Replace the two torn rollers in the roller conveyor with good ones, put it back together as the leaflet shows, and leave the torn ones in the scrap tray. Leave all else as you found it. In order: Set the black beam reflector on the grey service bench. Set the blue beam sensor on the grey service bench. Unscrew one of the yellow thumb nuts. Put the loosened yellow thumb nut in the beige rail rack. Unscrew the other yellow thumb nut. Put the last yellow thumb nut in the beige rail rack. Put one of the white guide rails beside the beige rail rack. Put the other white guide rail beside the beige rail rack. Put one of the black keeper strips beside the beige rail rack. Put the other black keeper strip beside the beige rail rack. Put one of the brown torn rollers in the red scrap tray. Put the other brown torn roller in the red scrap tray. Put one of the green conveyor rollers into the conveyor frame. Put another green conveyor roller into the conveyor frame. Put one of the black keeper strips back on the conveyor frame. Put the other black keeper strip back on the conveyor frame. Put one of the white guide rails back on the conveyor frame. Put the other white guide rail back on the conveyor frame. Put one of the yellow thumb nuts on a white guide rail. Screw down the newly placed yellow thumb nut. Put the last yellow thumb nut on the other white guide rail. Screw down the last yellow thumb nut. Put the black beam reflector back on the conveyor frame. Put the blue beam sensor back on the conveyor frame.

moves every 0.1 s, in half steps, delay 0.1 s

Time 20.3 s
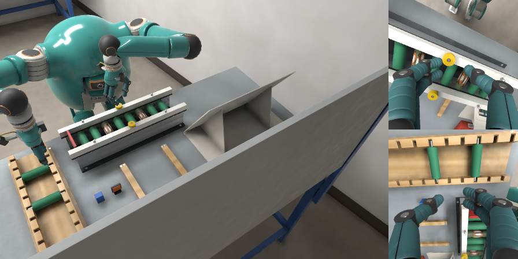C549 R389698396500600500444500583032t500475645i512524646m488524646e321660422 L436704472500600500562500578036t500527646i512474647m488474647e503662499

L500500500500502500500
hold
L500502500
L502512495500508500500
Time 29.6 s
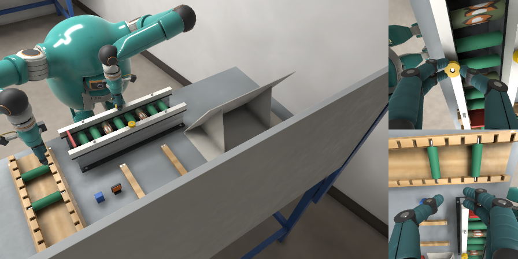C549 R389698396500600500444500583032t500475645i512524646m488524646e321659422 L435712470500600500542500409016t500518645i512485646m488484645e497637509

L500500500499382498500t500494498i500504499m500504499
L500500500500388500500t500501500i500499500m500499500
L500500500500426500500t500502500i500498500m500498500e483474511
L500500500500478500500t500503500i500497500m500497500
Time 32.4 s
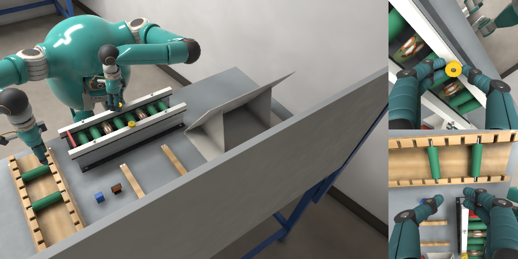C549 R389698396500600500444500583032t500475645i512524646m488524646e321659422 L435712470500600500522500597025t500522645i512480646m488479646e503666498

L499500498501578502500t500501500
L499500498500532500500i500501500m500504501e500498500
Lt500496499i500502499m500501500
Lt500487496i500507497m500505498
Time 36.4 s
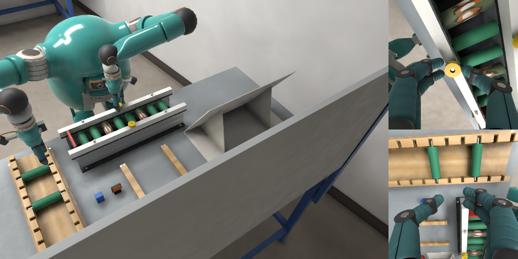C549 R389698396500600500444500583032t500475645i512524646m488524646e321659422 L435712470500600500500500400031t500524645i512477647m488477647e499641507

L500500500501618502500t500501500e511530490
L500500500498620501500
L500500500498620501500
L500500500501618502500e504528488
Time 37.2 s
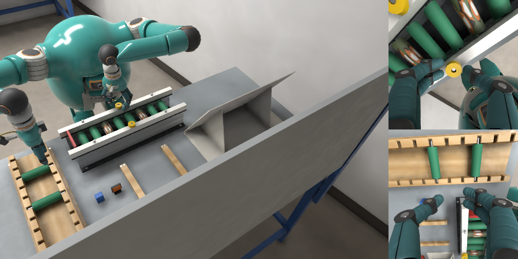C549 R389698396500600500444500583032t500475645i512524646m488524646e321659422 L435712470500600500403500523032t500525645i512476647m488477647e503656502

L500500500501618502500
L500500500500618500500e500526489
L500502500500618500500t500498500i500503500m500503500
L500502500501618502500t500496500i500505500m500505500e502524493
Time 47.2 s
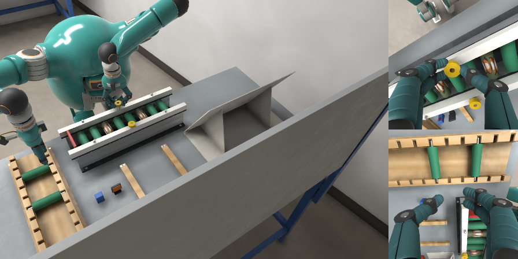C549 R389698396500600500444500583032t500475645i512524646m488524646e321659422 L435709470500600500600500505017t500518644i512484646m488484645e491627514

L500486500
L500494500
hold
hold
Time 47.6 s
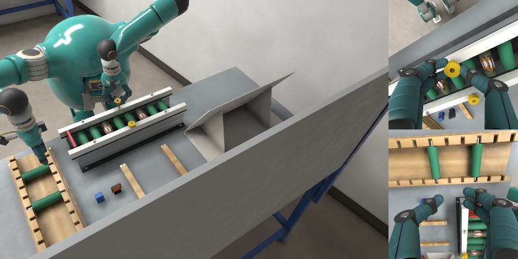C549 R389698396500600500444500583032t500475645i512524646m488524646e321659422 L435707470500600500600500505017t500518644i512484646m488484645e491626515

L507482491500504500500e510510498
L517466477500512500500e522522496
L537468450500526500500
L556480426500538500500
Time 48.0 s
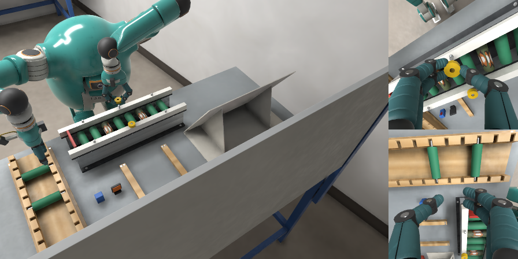C549 R389698396500600500444500583032t500475645i512524646m488524646e321659422 L437703468500600500600500501017t500518644i512484646m488484645e493628515

L566496414500546500500
L569512410500548500500
L569522410498548501500
L567530411497548499500
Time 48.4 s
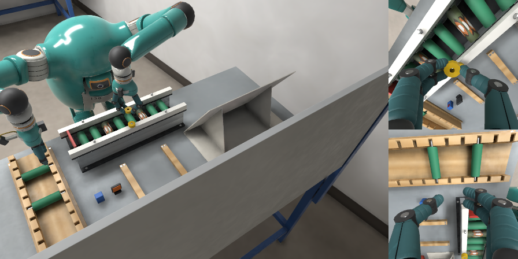C549 R389698396500600500444500583032t500475645i512524646m488524646e321659422 L451701450500600501595501469017t500518644i512484646m488484645e497638508

L566538414497548499500
L562546415497546499500
L559556418497542499500
L557566423497540499500e477556455
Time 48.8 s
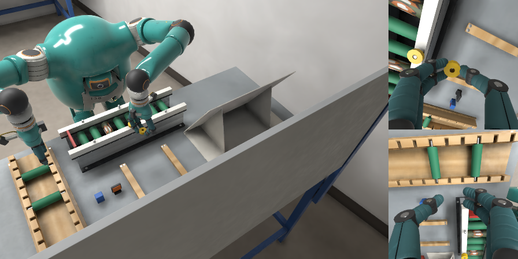C549 R389698396500600500444500583032t500475645i512524646m488524646e321659422 L465709431500600501578501438017t500518644i512484646m488484645e496650499

L550578433497536499500
L541586444497530499500
L527586462497520499500
L513578478497510499500
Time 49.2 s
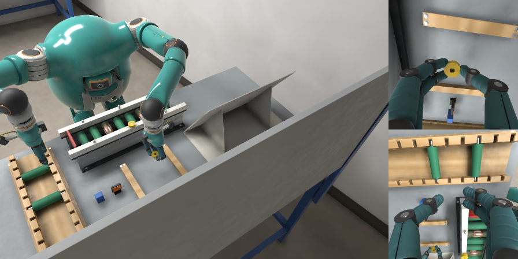C549 R389698396500600500444500583032t500475645i512524646m488524646e321659422 L477726417500600501559501419017t500518644i512484646m488484645e491664489

L505560492
L499542498t500487495i500511496m500510497
L498520501t500495499i500504499m500503499
L498506501500502500500t500501500i500499500m500499500
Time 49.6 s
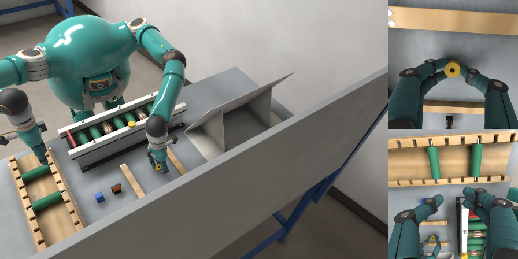C549 R389698396500600500444500583032t500475645i512524646m488524646e321659422 L479739414500600500556500417017t500518644i512484646m488484646e490672487

L500502500t500502500i500498500m500498500
Lt500503500i500497500m500497500
Lt500504500i500496500m500496500
Lt500507500i500493500m500492500
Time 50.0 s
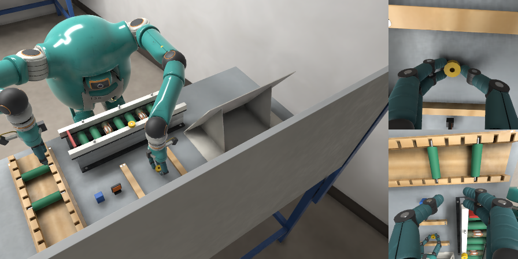C549 R389698396500600500444500583032t500475645i512524646m488524646e321659422 L478740414500600500555500416022t500520645i512481646m488482646e490672487

Lt500509501i500492501m500492501
Lt500508501i500492501m500492501
Lt500507501i500494501m500494501
L500502500m500495501
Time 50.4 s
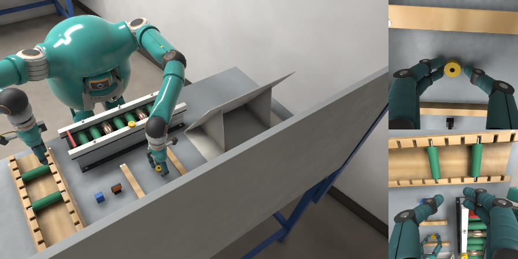C549 R389698396500600500444500583032t500475645i512524646m488524646e321659422 L478740414500600500555500416036t500528645i512475646m488475646e490672487

Lt500498500i500501500m500501500
Lt500488497i500508498m500508498
Lt500480494i500515496m500515496
Lt500479493i500516495m500516495
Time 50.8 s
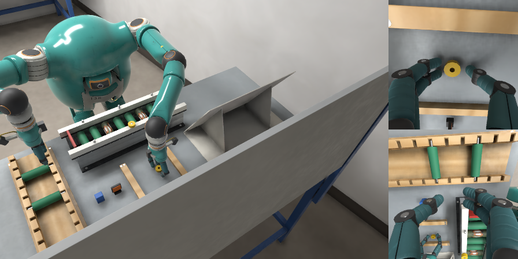C549 R389698396500600500444500583032t500475645i512524646m488524646e321659422 L478740414500600500555500416036t500527645i512474646m488474646e490672487

L500496500t500507503i500495502m500495502
L498474501500502500500t500512504i500491503m500490503
L496446501500510500500t500513504i500490503m500489503
L491426510500540500500t500505501i500496501m500495501
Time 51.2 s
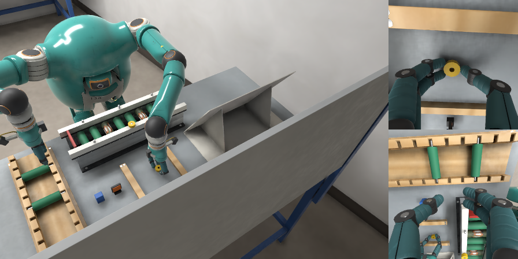C549 R389698396500600500444500583032t500475645i512524646m488524646e321659422 L478738414500600500554500416029t500523645i512477646m488477646e490671487

L484418521500570500500m500499500
L479428525500590500500t500498499i500501499m500502499
L478446527501598502500
L478460527501600502500t500499500m500501500
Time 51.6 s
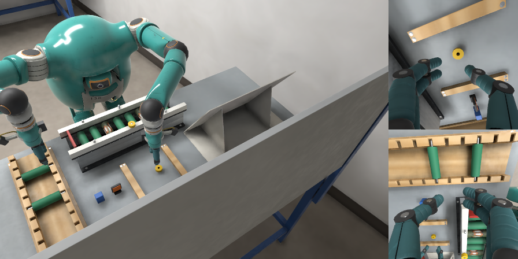C549 R389698396500600500444500583032t500475645i512524646m488524646e321659422 L475722418500600500511500401038t500528646i512473647m488473647e492663491

L478468527500602500500
L476472526500602500500e509480514
L476476526501600502500
L476480528501600502500
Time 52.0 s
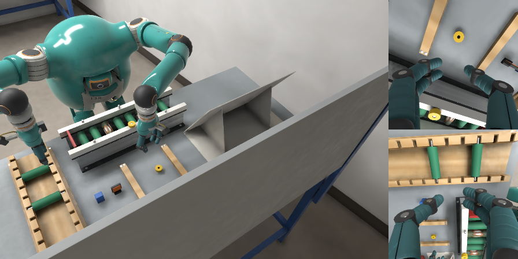C549 R389698396500600500444500583032t500475645i512524646m488524646e321659422 L470714424501600499438500421037t500527646i512474646m488474647e495659494

L476484528501602502500
L478484527500602500500
L478486527500600500500
L476486528503600501500
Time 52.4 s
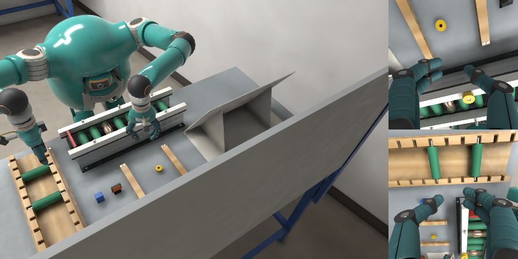C549 R389698396500600500444500583032t500475645i512524646m488524646e321659422 L465710430500600499401500487037t500527646i512474646m488474647e498658497

L476488528503602501500
L478490527501602502500e507496508
L478492527500600500500e507498506
L476492528500600500500e506502504
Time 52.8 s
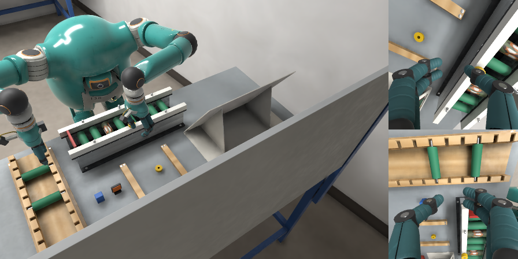C549 R389698396500600500444500583032t500475645i512524646m488524646e321659422 L459707437500600500426500567037t500527646i512474646m488474647e500658498

L476492526501602502500
L477494525501600502500
L478494527501598502500
L481496524500586500500
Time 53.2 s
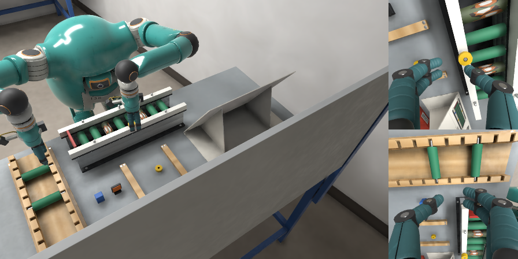C549 R389698396500600500444500583032t500475645i512524646m488524646e321659422 L454705442500600500483500599037t500527646i512474646m488474647e501659499

L485498518500566500500
L491498510502538499500
hold
hold
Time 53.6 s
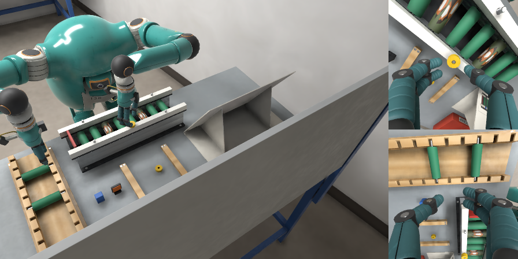C549 R389698396500600500444500583032t500475645i512524646m488524646e321659422 L451705446501600500533500594037t500527646i512474646m488474647e502661499

hold
L501524502501504502500
L499546503501508502500t500496500i500504500m500505500
L501540502500506500500t500489500i500511500m500511500
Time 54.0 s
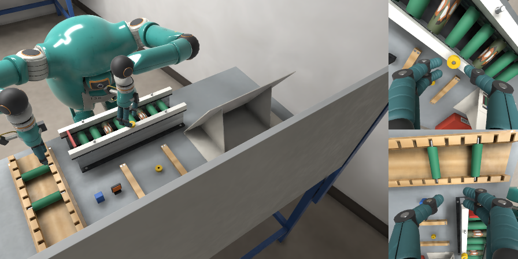C549 R389698396500600500444500583032t500475645i512524646m488524646e321659422 L451706446500600500535500594037t500527646i512474646m488474647e502662498

L500518500t500494499i500504500m500504499
L500506500t500498500i500502500m500503500
Lt500498500i500501500m500501500
Lt500489497i500508498m500508498
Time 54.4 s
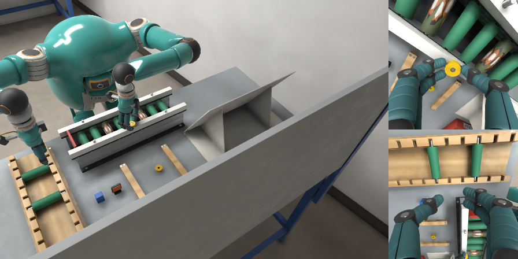C549 R389698396500600500444500583032t500475645i512524646m488524646e321659422 L451712446500600500537500593024t500521645i512480646m488480646e503665498

Lt500482493i500514496m500514496
Lt500478490i500515494m500515494
hold
L499500498500492500500t500475488i500518493m500517493e498492501
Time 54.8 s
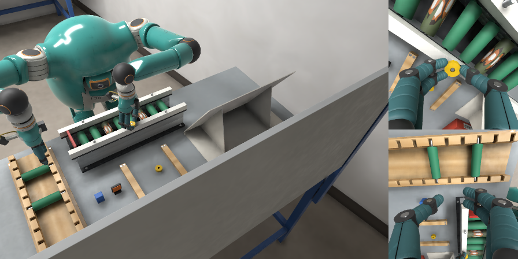C549 R389698396500600500444500583032t500475645i512524646m488524646e321659422 L451712446500600500537500593018t500518645i512483646m488484646e503665498

L499500498500450500500t500470484i500522491m500522491e500484504
L499500498500406500500t500469483i500523490m500522490
L499500498499386498500
L499498498499380498500i500521490
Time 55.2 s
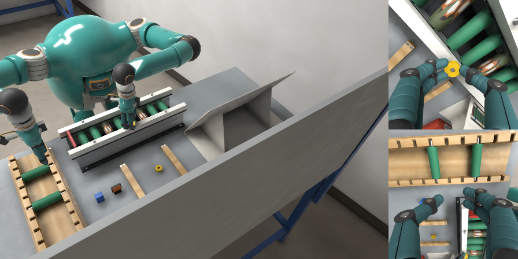C549 R389698396500600500444500583032t500475645i512524646m488524646e321659422 L451712446500600500491500600016t500518645i512484645m488485646e503662499

L499498498499380498500
L501500497500382500500e496476506
L501500497500380500500t500471484i500521491
L502500499499380498500
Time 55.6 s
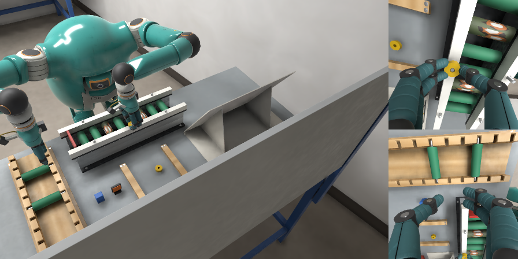C549 R389698396500600500444500583032t500475645i512524646m488524646e321659422 L451712446500600500423500564016t500518645i512484645m488485646e503659500

L502500499499382498500
L502500499500382500500
L503500501500380500500e494476507
L503500501502380499500
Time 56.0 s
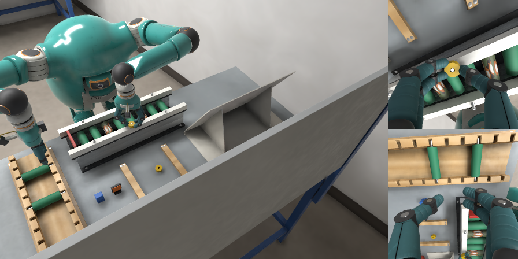C549 R389698396500600500444500583032t500475645i512524646m488524646e321659422 L451712446500600500402500480016t500517645i512484645m488485646e502655501

L503500501502382499500t500470483i500522490
L503500501501382497500
L501500502499382498500e491470510
L501500502499382498500
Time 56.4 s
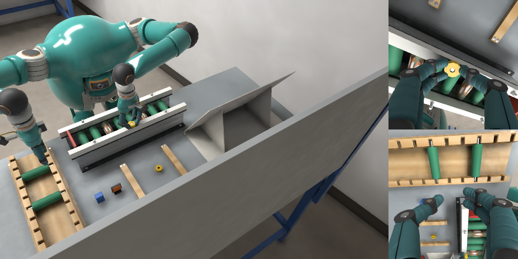C549 R389698396500600500444500583032t500475645i512524646m488524646e321659422 L451712446500600500455500411016t500517644i512484645m488485646e500651502

L501500502502382499500
L501500502502382499500
L499500503500382500500e486470509
L499500503499380498500t500470484i500523490m500523490
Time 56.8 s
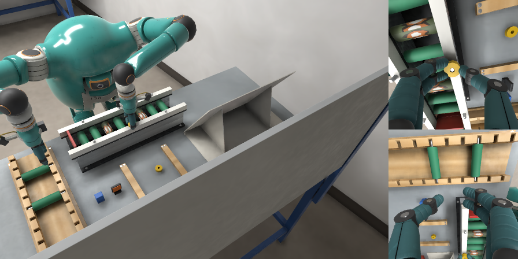C549 R389698396500600500444500583032t500475645i512524646m488524646e321659422 L451712446500600500542500409016t500517644i512484645m488485646e498645504

L499500503501380497500
L499500503502382499500t500476489i500517493m500518493
L498500501500382500500t500492497i500506498m500506498
L498500501499390498500t500501500i500499500m500499500e477468508
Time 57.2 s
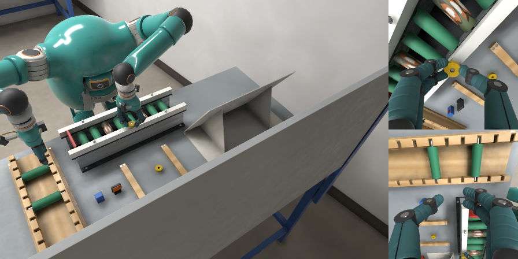C549 R389698396500600500444500583032t500475645i512524646m488524646e321659422 L451712446500600500597500476016t500517644i512484646m488485646e494639505

L498500501499432498500t500502500i500498500m500498500
L500500500500484500500t500502500i500497500m500497500
L500500500501546502500t500503500i500496500m500496500
L500500500501594502500t500502499i500497500
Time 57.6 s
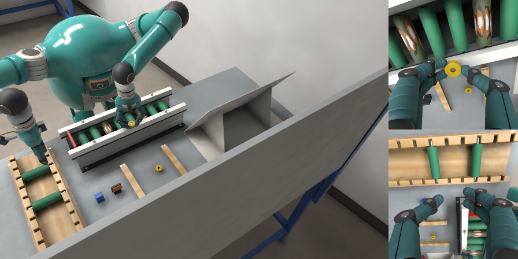C549 R389698396500600500444500583032t500475645i512524646m488524646e321659422 L451712446500600500596500526022t500521645i512481646m488482646e491634506

L500500500500614500500
L500500500498618501500t500501500i500498500m500497500
L500500500498620501500e515524494
L502500499500620500500
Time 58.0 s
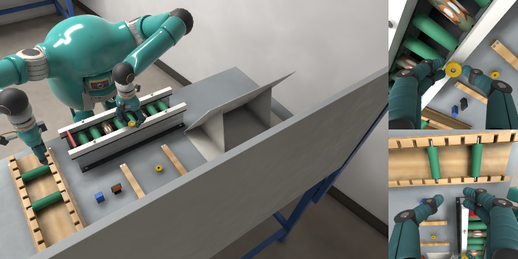C549 R389698396500600500444500583032t500475645i512524646m488524646e321659422 L451712446500600500587500450028t500523644i512478646m488479646e496641505

L500500500500618500500t500501501i500499501
L499500498501618502500m500499501
L500502500501618502500i500499500e508522493
L500502500500618500500t500501500
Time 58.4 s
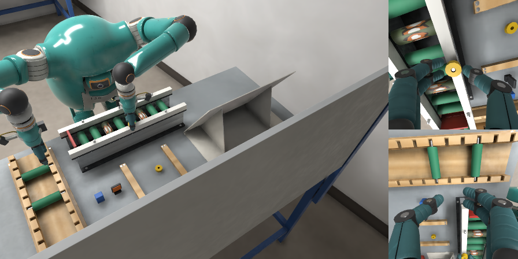C549 R389698396500600500444500583032t500475645i512524646m488524646e321659422 L451712446500600500514500401031t500524645i512477647m488477646e499647503

L500500500500618500500
L498500501501618502500
L500500500499618503500e509522495
L500500500498618501500
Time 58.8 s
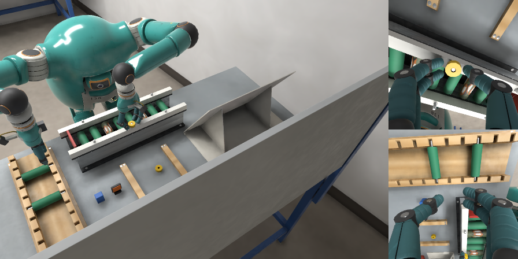C549 R389698396500600500444500583032t500475645i512524646m488524646e321659422 L451712446500600500432500427032t500525645i512476646m488476647e501652502

L500500500500618500500
L500502500500618500500e505518496
L499500498501618502500
L500500500501620502500
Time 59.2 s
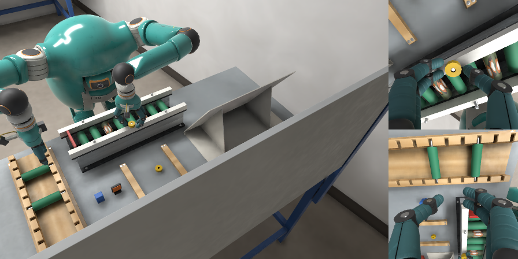C549 R389698396500600500444500583032t500475645i512524646m488524646e321659422 L451712446500600500400500507032t500525645i512476646m488476647e502656501

L500500500501620502500
L500500500500618500500t500496500i500503500m500505499e503516497
L500502500498618501500t500495500i500504500m500506499
L498500501501618502500t500495500m500506500
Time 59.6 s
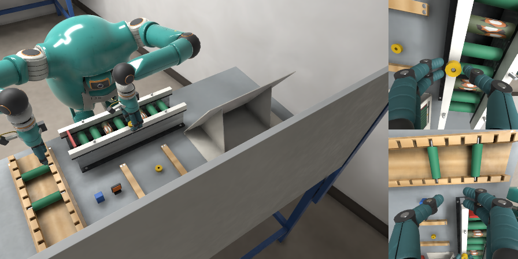C549 R389698396500600500444500583032t500475645i512524646m488524646e321659422 L451712446500600500444500583031t500525645i512477646m488477647e503661499

L500500500501618502500t500495500i500504500m500505500e500514496
L500500500500610500500t500495500i500504500
L500500500500568500500t500501500i500504501m500499500
L500500500500524500500t500493497i500503499m500505498
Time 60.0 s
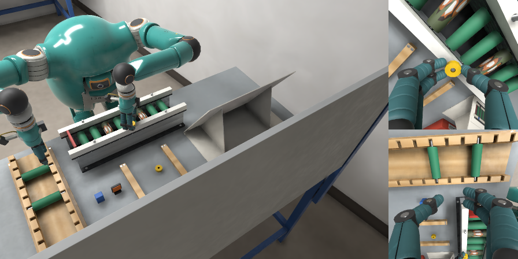C549 R389698396500600500444500583032t500475645i512524646m488524646e321659422 L451712446500600500527500596021t500520646i512482646m488482647e503664499

Lt500481491i500511495m500515494
Lt500473487i500517492m500521491
L499500498500492500500t500479491i500513495m500517494
L499498498500450500500t500481492i500510496m500516494
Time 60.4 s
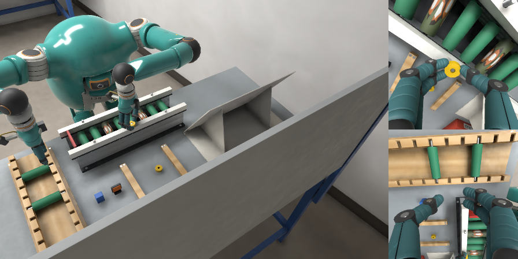C549 R389698396500600500444500583032t500475645i512524646m488524646e321659422 L451712446500600500537500593017t500518645i512485645m488483646e503665498

L499498498500406500500t500480492i500511496
L499498498499384498500t500479490i500512495m500517493
L499498498499380498500t500477490i500513495m500519493e496476506
L502498499500382500500
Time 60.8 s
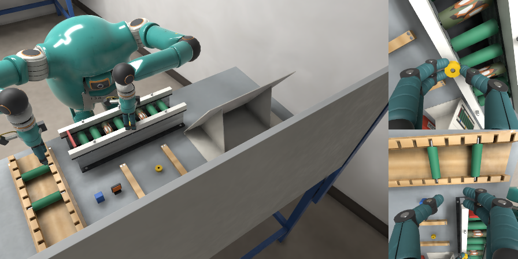C549 R389698396500600500444500583032t500475645i512524646m488524646e321659422 L451712446500600500468500595017t500518645i512485645m488483646e503662499

L502498499500382500500t500479490i500512495m500518493
L502500499499380498500
L502500499499380498500e496478506
L502498499500382500500
